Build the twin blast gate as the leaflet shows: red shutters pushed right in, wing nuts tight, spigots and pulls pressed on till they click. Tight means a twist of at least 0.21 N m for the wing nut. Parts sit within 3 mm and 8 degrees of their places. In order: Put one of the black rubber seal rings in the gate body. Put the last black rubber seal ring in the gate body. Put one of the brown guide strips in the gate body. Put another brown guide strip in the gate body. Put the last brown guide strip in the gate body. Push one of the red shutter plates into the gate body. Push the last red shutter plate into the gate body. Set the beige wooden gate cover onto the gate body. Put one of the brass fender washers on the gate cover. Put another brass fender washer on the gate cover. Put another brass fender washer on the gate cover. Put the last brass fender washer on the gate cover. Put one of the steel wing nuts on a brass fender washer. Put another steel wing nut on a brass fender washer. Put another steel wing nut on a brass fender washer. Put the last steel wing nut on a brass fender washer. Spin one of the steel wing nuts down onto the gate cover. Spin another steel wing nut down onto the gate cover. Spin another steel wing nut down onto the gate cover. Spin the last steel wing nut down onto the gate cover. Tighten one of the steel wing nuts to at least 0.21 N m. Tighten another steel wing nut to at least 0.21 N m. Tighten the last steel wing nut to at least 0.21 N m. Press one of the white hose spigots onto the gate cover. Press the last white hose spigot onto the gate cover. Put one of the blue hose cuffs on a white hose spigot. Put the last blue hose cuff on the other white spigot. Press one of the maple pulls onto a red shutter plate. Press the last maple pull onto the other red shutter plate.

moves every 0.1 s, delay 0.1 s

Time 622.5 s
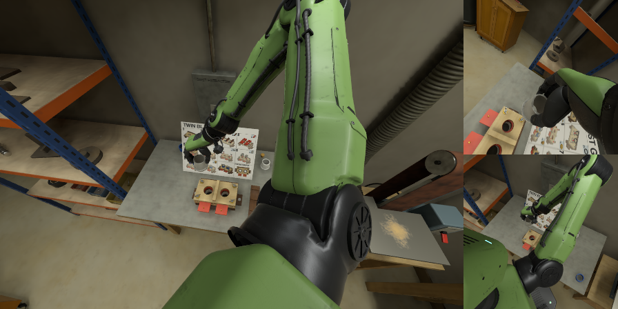C551 R467623341500600500402500517040t515518624i524573625m506573625r490543555e535517343 E451552

hold
hold
R500502500
R500507499t502518496i498492499m501492498e500507500
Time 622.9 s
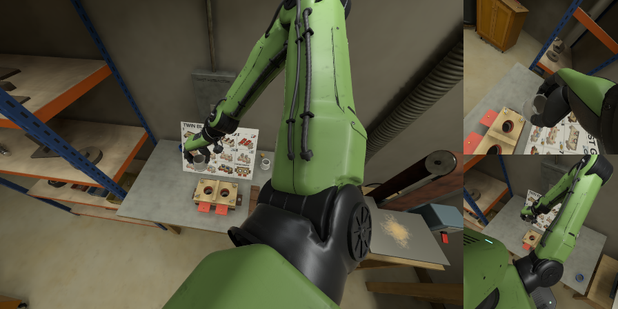C551 R467623341500600500401500517040t515518624i524573625m506573625r490543555e534516343 E451552

R500513499e500514500
R499519500e499518500
R499523500e499522500
R499527500e498524501
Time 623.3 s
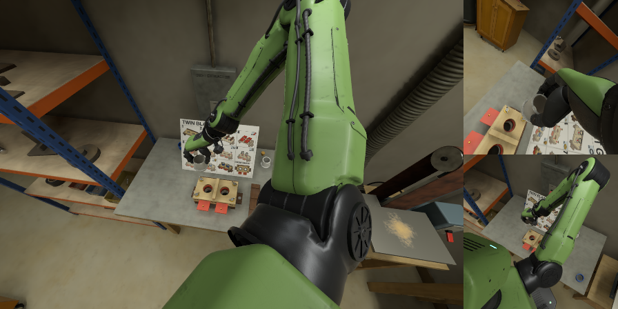C551 R467624341500600500402500517040t516519624i523573625m507573625r490543555e534517343 E451552

R499528500e499524501
R498526500e499523501
R498524499e500522500
R497523499e500522500
